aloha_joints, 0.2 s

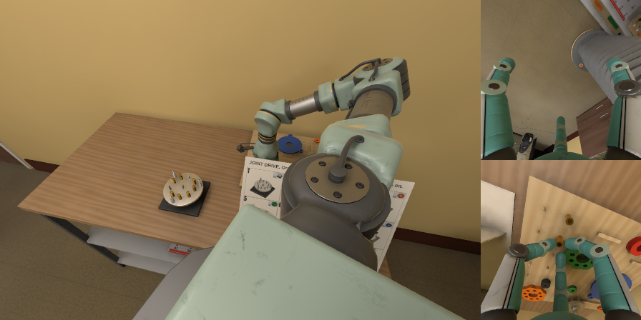R joints 83 97 -117 109 -120 68 -103, 258 -548 62, 0 0 -100, 18 -98 0, 18, tips 0 -17 146, 15 8 147, -15 8 147. L joints 112 60 -75 122 -119 146 -80, 346 291 429, 0 0 -100, 0 -100 0, 142, tips 0 82 147, 71 -41 147, -71 -41 147. Torso joints 488. Base. Head -58 48. Camera 66 -68 672, 35 -57 -74, -85 -53 0
[1.955, 1.049, -1.303, 2.129, -2.084, 2.554, -1.388, 1.00, 0.000, 0.082, 0.147, 0.071, -0.041, 0.147, -0.071, -0.041, 0.147, 1.451, 1.685, -2.040, 1.908, -2.100, 1.189, -1.795, 0.13, 0.000, -0.017, 0.146, 0.015, 0.008, 0.147, -0.015, 0.008, 0.147, 0.488, 0.000, 0.000, 0.000, -1.015, 0.837]

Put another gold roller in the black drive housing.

[1.956, 1.050, -1.301, 2.132, -2.083, 2.555, -1.386, 1.00, 0.000, 0.082, 0.147, 0.071, -0.041, 0.147, -0.071, -0.041, 0.147, 1.428, 1.660, -2.072, 1.888, -2.093, 1.122, -1.756, 0.13, 0.000, -0.017, 0.146, 0.015, 0.008, 0.147, -0.015, 0.008, 0.147, 0.488, 0.000, 0.000, 0.000, -1.013, 0.837]
